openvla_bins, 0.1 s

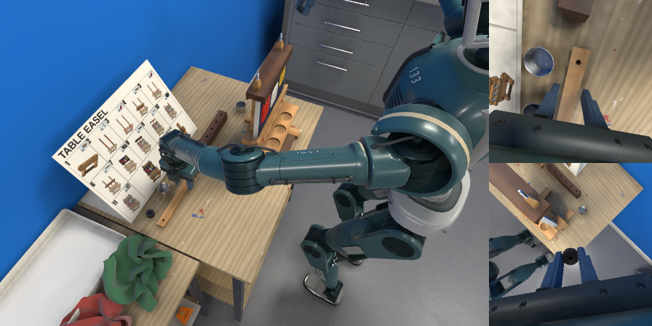R 173 -459 956, -29 68 67, -54 -69 47, 24. L -195 66 1040, -2 57 82, 91 34 -22, 37. Base. Camera 921, 1 -57 -82

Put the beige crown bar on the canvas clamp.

128 128 128 128 128 128 1 128 129 129 128 128 128 85 128 128 128
